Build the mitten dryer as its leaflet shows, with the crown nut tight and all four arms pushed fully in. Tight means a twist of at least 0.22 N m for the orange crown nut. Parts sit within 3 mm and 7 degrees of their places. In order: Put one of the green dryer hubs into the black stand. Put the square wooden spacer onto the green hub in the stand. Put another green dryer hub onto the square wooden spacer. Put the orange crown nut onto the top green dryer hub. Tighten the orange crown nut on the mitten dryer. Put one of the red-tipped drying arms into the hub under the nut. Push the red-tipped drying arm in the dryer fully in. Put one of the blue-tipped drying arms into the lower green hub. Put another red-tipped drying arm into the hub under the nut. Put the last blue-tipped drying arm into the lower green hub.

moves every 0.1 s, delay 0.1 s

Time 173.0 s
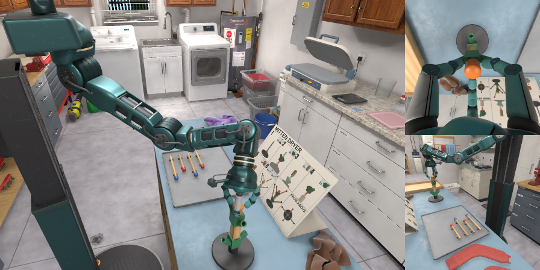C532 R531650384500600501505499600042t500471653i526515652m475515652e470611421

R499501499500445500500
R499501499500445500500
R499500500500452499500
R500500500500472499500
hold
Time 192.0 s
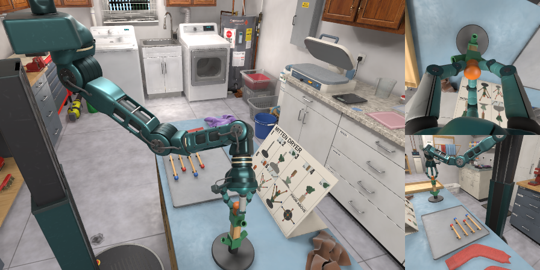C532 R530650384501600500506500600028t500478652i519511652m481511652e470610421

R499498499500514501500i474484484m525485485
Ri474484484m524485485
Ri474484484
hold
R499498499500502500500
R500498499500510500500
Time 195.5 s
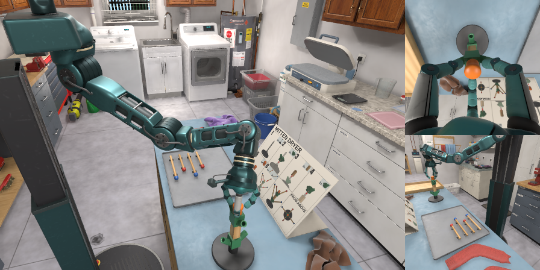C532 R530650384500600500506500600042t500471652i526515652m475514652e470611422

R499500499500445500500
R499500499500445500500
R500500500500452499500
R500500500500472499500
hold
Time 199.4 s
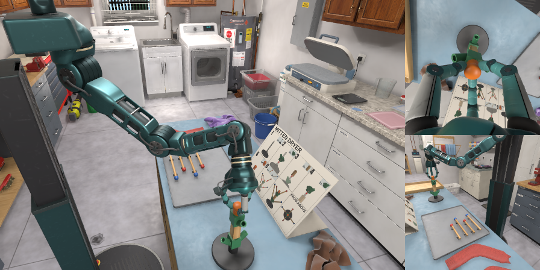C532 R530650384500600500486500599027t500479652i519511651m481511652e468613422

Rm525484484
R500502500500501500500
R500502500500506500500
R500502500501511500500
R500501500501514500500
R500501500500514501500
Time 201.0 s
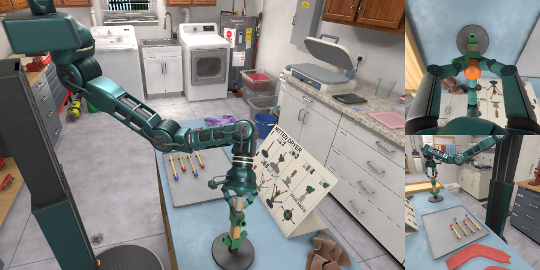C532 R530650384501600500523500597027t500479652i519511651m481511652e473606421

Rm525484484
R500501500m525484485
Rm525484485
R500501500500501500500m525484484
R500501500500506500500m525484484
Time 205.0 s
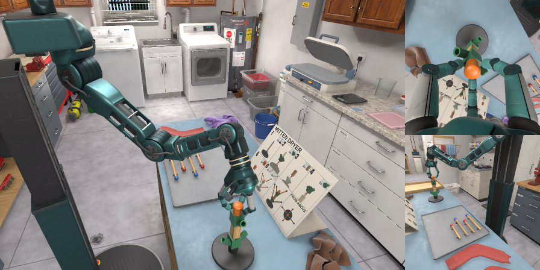C532 R530650384499600501434499576041t500471652i525514653m475514652e463619420

R500499499500477499500
R500500500500494499500
hold
hold
hold
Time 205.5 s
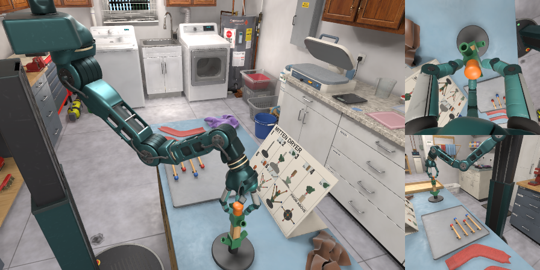C532 R530650384500600500420500561041t500471652i525514653m475514652e461620419

Rt500502500i498499500m501499500
Rt500505500i495497500m504498500
hold
Rt500505500i495497500m504498500
Rt500505500i495497500m504498500
Ri499500500m504498500
Rt500506497i490494495m509495496
Rt500514493i480489489m518489490
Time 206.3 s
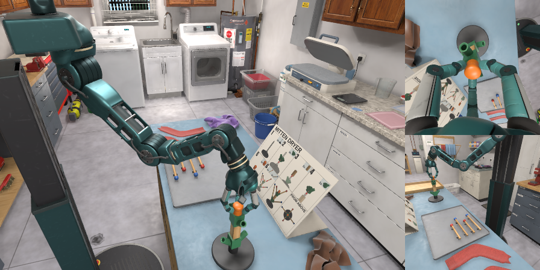C532 R530650384500600500421500561030t500477653i520512653m479512653e461620419

Rt500516492i478487487m521488488
Rt500514493i481489489m518490490
Rt500513494
Ri481489490
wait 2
R500500500500507500500
R499501500500514500500
R500502500500518500500t500514494i480489489m519489490
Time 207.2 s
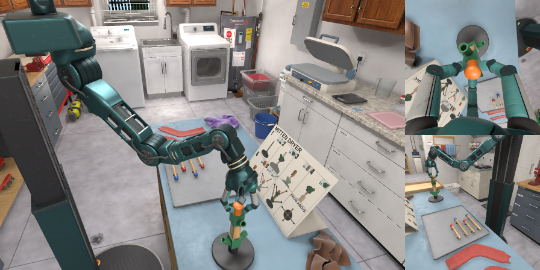C532 R530650384500600500425500566028t500478652i519511652m480512652e461620419

R500502500500518501500t500516492i478487487m522488488
R500501500500512501500t500518491i475486485m524486486
Rt500519491i474485484m525486485
R500501500500501500500
hold
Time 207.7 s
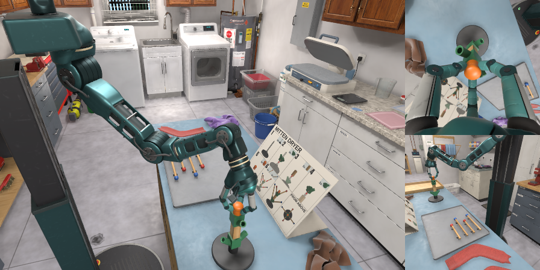C532 R530650384500600500439500579027t500479651i519511652m480512652e463619420

R500501500500501500500
R500501500500507500500
R500501500500515500500
R500501500500519500500
R500501500500518500500
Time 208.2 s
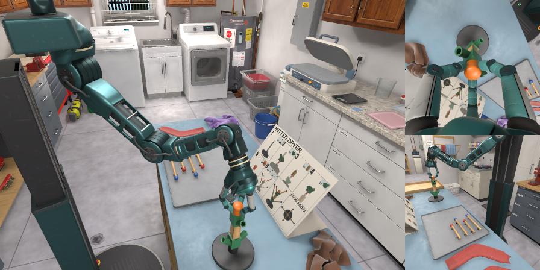C532 R530650384500600500454500589027t500479651i519511652m480512652e464617421

R500501500500512500500
R501501501
hold
hold
R500501501500508501500
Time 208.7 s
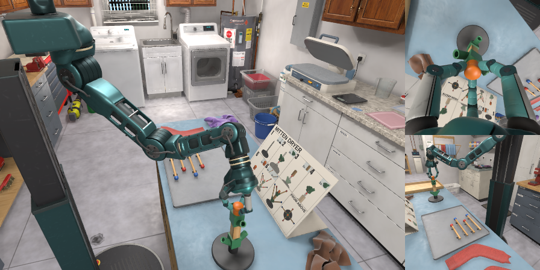C532 R530650384501600500462500593027t500479651i519511652m480511652e465616421

R500501501500516501500
R501501500500520500500
R500501500500519500500
R500501500500512500500
R501501500
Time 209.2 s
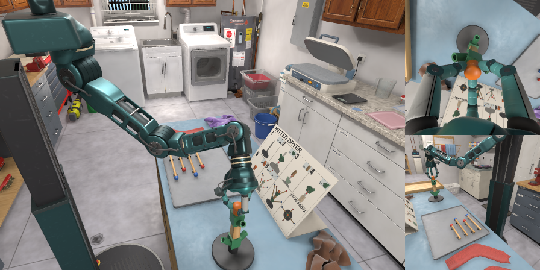C532 R530650384500600500487500599027t500479652i519511652m480511652e468613422

hold
hold
R501501500500506500500
R501501500500510500500
R501502500500512500500
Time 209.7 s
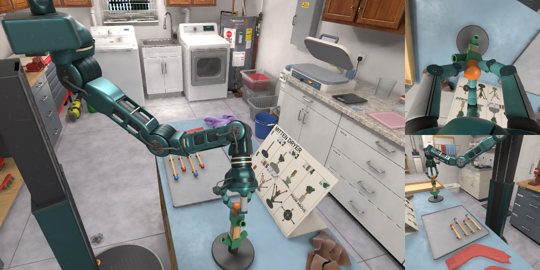C532 R530650384500600500494500600027t500479652i519511652m480511652e469612422

R500502500500511500500
R500501500501508500500
hold
hold
Rt500515493i480489489m520489489
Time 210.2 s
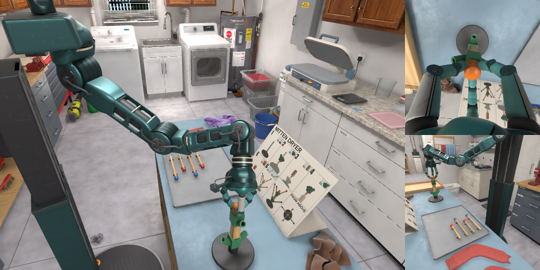C532 R530650384500600500504500600027t500479652i519511652m480511652e470610421

R500500500t500505498i493496497m507496497
Rt500499500i501500500m499500500
Rt500499500
R500499499t500499500i501501500m498501500
R500497500t500498500i501501500m498501500
R500492501t500494500i506503500m495503500
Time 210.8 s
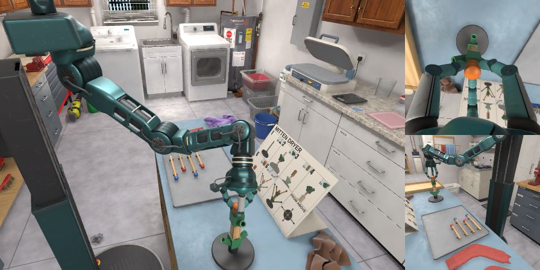C532 R530650384500600501505499600033t500476652i521512653m478513652e471610421

R500487501t500494500i506504500m495503500
R501482500t500495500i505503500m496502500
R501480500
R500486500
hold
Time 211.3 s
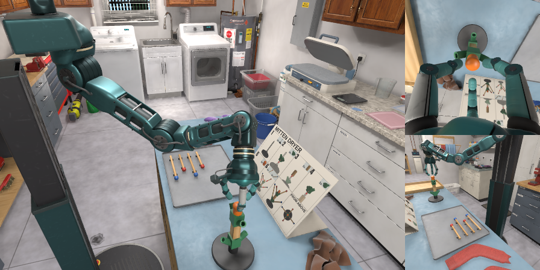C532 R530642384500600500505500600045t500469652i527516653m473516652e472607421

R500499500
hold
Rt500501500i493496500m506497501
hold
Rm506496501
Ri494497500m507496500
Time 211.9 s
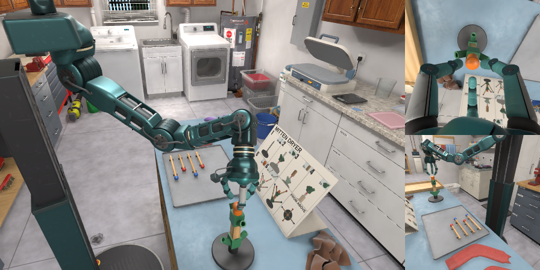C532 R530642384500600501505499600036t500470652i521512653m479512653e472607421

hold
hold
hold
hold
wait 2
R501496507499497500500
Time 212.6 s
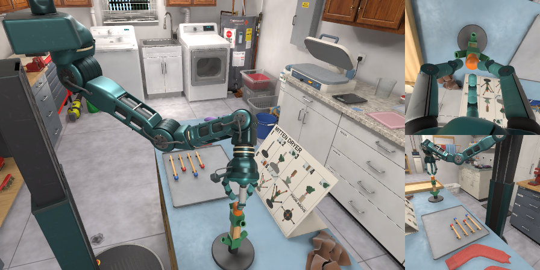C532 R530642384500600501505499600030t500470652i517510653m483510653e472607421

R503492516499494500500
R505490526499491501500
R505491534499488501500
R503496542500485501500
R501502546500483502500
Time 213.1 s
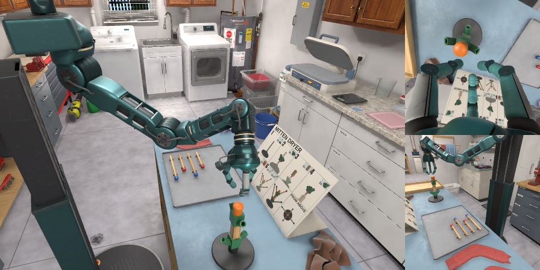C532 R532638401499600499483501599030t500470652i517510653m483510653e473610429

R499508548500482502500
R498514548500482501500
R496519546500482501500
R494522544500482501500
R492524542501483501500
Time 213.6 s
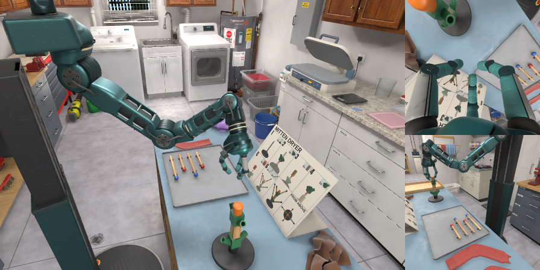C532 R530647426497600497451501587030t500470652i517510653m483510653e466620442

R492525541501483501500
R491526542501483501500
R490526543501483501500
R489526544501484501500
R489526544501484501500
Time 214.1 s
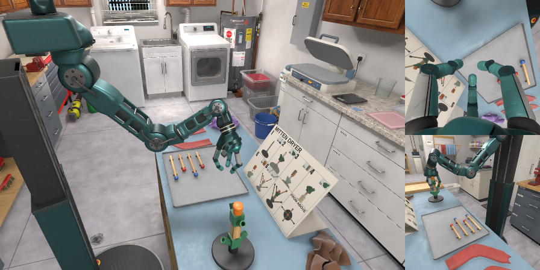C532 R525660447496600497429499570030t500470652i517510653m483510653e456629452

R488525543501483501500
R488524542501483500500
R487522542501483500500
R485522542501483500500
R485522543502483500500
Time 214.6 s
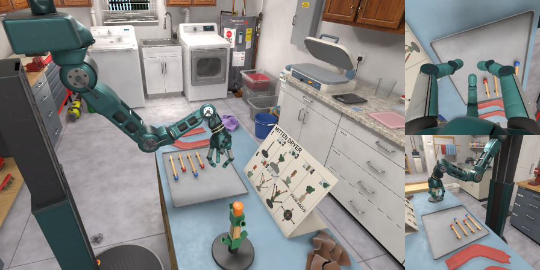C532 R518674472496600497409498541030t500470652i517510653m483510653e446635459

R485522543502483500500
R484519542501482500500
R483518542501482500500
R483517541501482499500
R482518541502482499500
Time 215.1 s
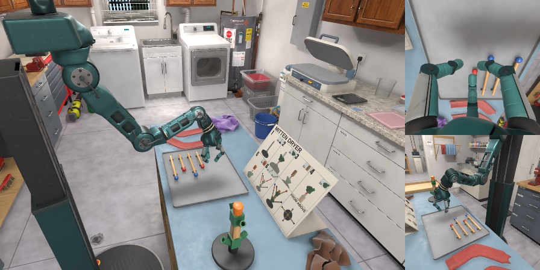C532 R509684495497600497400498509030t500470652i517510653m483510653e438638464

R480518541502482499500
R480517541502482499500
R482517537502484499500
R484516531502486499500
R487513523501490499500
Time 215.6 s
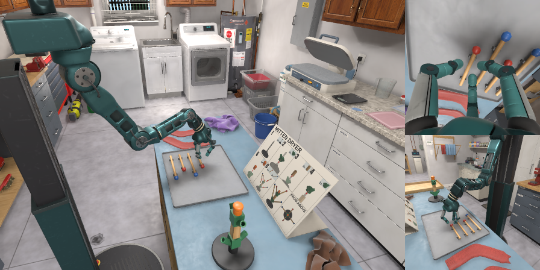C532 R500692513499600499402499481030t500470652i517510653m483510653e432639468

R490510516501493500500
R495512509501496500500
R498515503
R500515500
R500514499
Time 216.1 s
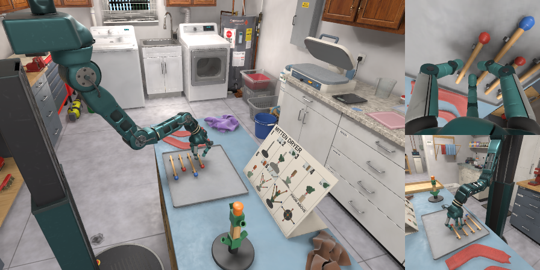C532 R497699518500600500403500475030t500470652i517510653m483510653e431639469

R500513500
R500511500
R501507501
R502504501
hold
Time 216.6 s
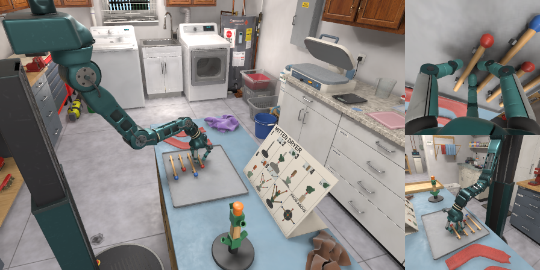C532 R497704518500600500403500475030t500470652i517510653m483510653e432639470

hold
hold
R502500500
R503500501
hold
hold
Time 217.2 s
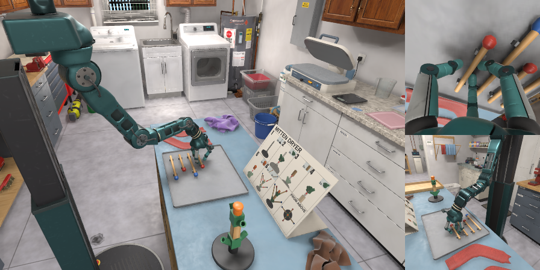C532 R498704518500600500403500475030t500470652i517510653m483510653e433638470

hold
Rt500506503
Rt500506502m500500499
Rt500506502
Rt500508501
Rt500509500
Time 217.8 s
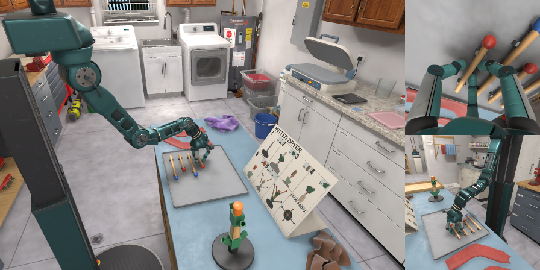C532 R498704518500600500403500475025t500477655i517510653m483510652e432638470

Rt500510499
Rt500511498
Rt500511497m500500501
Rt500514495
Rt500516493i499499499
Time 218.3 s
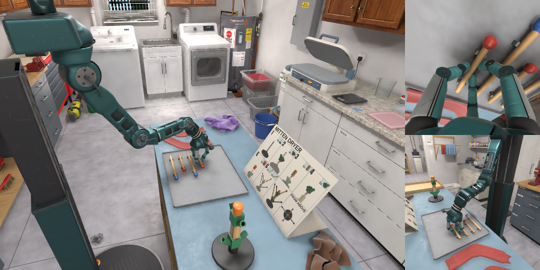C532 R499704518500600500403500475020t500487655i518510653m482510653e433638470

Rt500518491
Rt500520488i497499498m503499499
Rt500520488i497498498m504498498
hold
hold
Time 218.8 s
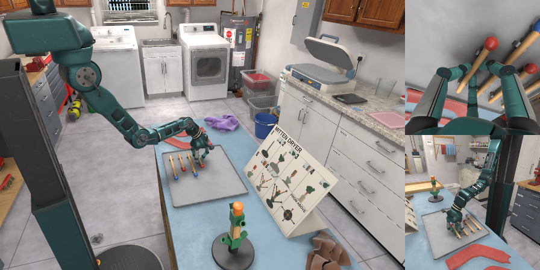C532 R498704518500600500403500475019t500489653i518511652m482511653e433638470

hold
hold
hold
R500499500
R500498500
